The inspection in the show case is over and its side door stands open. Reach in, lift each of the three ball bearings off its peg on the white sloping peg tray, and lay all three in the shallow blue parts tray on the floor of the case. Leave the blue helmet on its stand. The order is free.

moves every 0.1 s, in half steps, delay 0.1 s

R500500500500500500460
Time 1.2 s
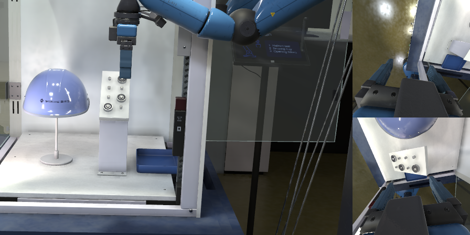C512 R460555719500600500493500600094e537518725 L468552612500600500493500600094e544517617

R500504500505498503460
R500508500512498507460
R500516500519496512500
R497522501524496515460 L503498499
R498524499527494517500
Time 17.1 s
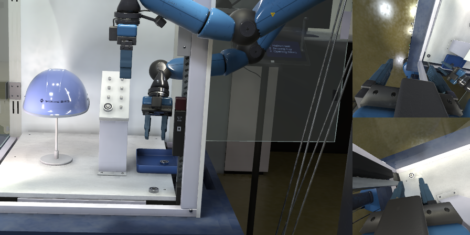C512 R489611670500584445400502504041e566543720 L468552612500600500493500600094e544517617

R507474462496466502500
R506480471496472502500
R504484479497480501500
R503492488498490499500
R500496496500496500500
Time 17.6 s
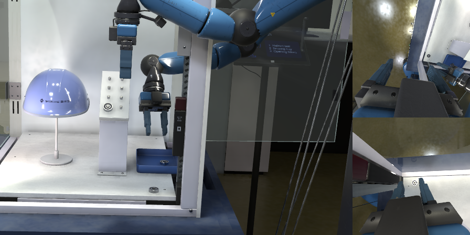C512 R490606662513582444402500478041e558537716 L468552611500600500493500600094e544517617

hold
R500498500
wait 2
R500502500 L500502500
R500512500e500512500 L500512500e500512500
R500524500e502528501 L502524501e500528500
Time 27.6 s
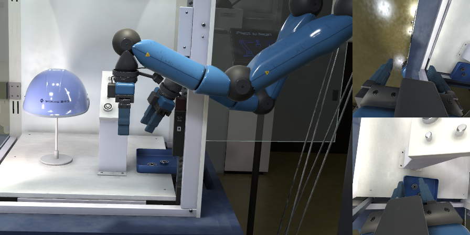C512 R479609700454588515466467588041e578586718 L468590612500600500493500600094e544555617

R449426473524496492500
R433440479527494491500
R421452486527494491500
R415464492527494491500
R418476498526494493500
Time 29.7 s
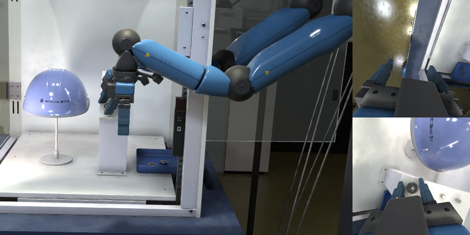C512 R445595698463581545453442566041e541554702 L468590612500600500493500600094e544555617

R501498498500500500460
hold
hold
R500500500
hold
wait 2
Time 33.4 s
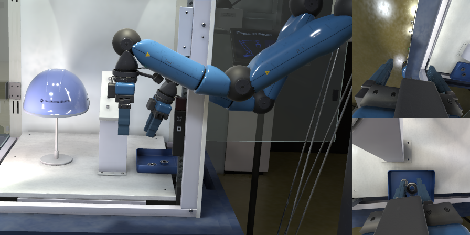C512 R482624723465593506477485596031e579587726 L468590612500600500493500600094e544555617

R500570552480508502500
R501554540485508502500
R501536529489506503500
R499518516
R500506507497502501500
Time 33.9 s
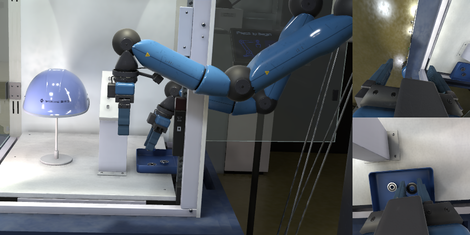C512 R482640734463593494484500599031e583589732 L468590612500600500493500600094e544555617

hold
hold
R500500500
hold
R500502500
R501516498
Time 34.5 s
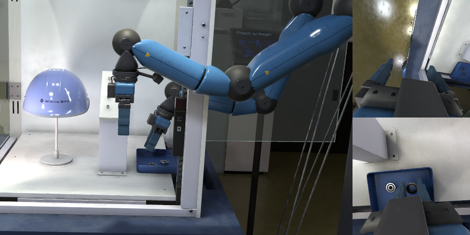C512 R482640735463593494484500599031e583589732 L468590612500600500493500600094e544555617

R503530499
R503534499
R502530501
R500520500
R500512500500500500514
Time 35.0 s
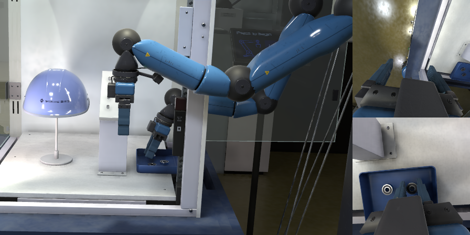C512 R482647735463593494484500599031e583589732 L468590612500600500493500600094e544555617

R500504500500500500510
hold
hold
hold
hold
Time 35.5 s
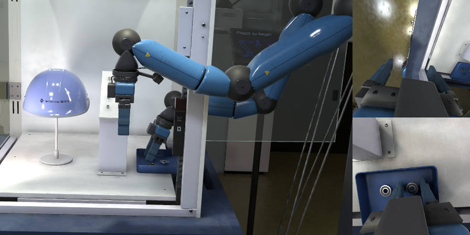C512 R482649735463593494484500599045e583589732 L468590612500600500493500600094e544555617

hold
hold
R506474499
R513446499500500500540
R526424500502500501540
R540414499500500500540
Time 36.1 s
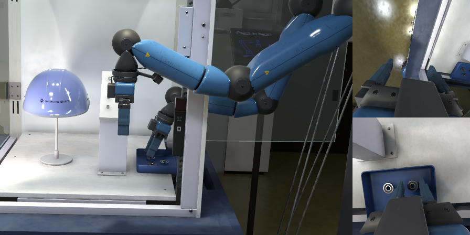C512 R483643735463593494484500599041e585589732 L468590612500600500493500600094e544555617

R552412497500500500540
R559420497500500500540
R552438497
R538456500
R522474499
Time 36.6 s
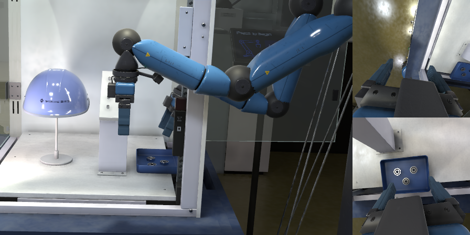C512 R496622734462592494484500599094e594591731 L468590612500600500493500600094e544555617

R510488499
R504496500
hold
hold
hold
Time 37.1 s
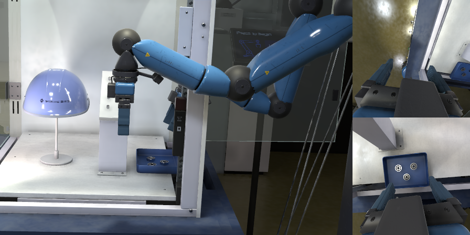C512 R500618734463593494484500599094e596592731 L468590612500600500493500600094e544555617

hold
hold
hold
hold
hold
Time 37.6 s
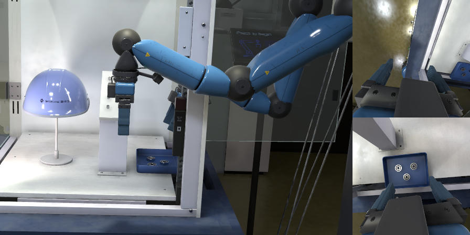C512 R500618734463593494484500599094e596592731 L468590612500600500493500600094e544555617

done
